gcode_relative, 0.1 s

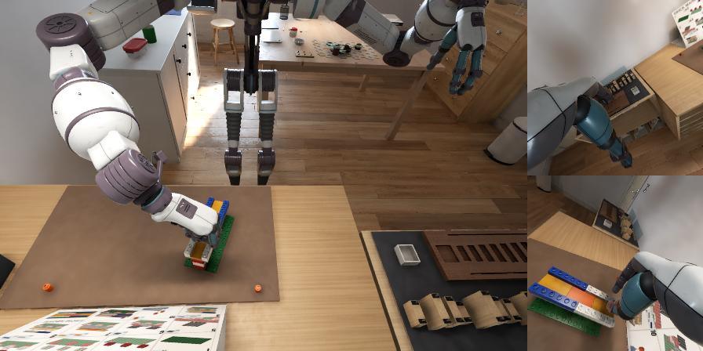R 817 -150 142, 1 0 -100, 32 95 1, 8, tips 21 38 153, 23 78 155, 9 54 93. L 454 544 413, 0 0 -100, -100 0 0, 119, tips 21 13 152, 30 -130 154, 6 -130 154. Base. Camera 1140 -51 748, -66 9 -74, 6 100 6

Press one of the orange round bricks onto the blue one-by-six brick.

T1 G91 G1 X10.7 Y17.2 Z-3.8 A0.0 B0.0 C0.0 S8.6
